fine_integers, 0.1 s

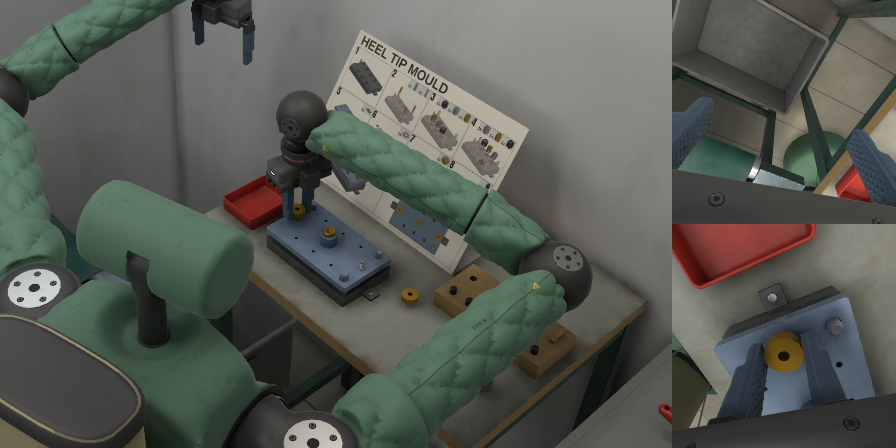R 591 127 71, -1 0 -100, 92 -40 -1, 29. L 797 453 190, 0 0 -100, 0 -100 0, 110. Camera -594 -631 1283, 65 37 -66, 54 -84 6
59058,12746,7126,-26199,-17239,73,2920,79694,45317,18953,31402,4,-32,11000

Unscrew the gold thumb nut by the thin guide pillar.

59115,12749,7080,-26209,-17206,110,4520,79687,45345,18951,31410,6,-17,11000
